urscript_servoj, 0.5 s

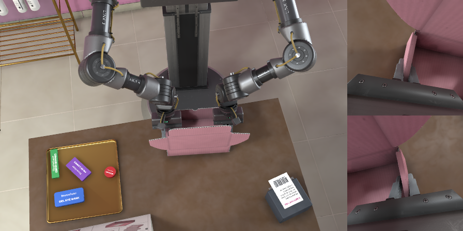R joints 73 13 -121 95 -51 -44 -13, 508 -113 835, 42 0 -91, 0 -100 0, 18. L joints 68 16 -113 94 -54 -47 -18, 505 118 832, 42 0 -91, 0 -100 0, 9. Torso joints 866. Base. Camera 1203 -71 2391, -46 -1 -89, 6 100 -4
servoj([1.2739, 0.2275, -2.1041, 1.6523, -0.8870, -0.7638, -0.2245]) # right
rq_move(214) # right
servoj([1.1941, 0.2829, -1.9748, 1.6482, -0.9394, -0.8196, -0.3115]) # left
rq_move(234) # left
set_torso([0.866])
set_base([0.000, 0.000, 0.0000])

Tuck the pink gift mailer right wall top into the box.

servoj([1.2771, 0.2331, -2.1068, 1.6532, -0.8853, -0.7536, -0.2383]) # right
rq_move(255) # right
servoj([1.1949, 0.2819, -1.9725, 1.6458, -0.9416, -0.8129, -0.3105]) # left
rq_move(255) # left
set_base([0.000, 0.000, 0.0002])
